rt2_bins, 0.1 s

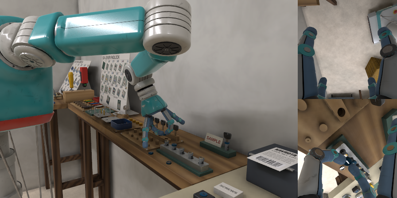R 349 -431 51, 14 -40 -91, -16 -91 37, 11, tips 0 -13 111, 89 0 114, 0 12 111, -85 0 117. L 269 502 236, 0 0 -100, 42 -91 0, 126, tips 0 73 123, 73 0 123, 0 -73 123, -73 0 123. Base. Camera -240 -864 294, 75 64 -18, 65 -76 0

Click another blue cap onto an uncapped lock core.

0 128 127 126 131 128 129 255 128 128 128 128 128 128 128 128 128 128 128 128 128 128 128 128 128 128 0 128 128 128 128 128 128 128 128 128 128 128 128 128 128 128
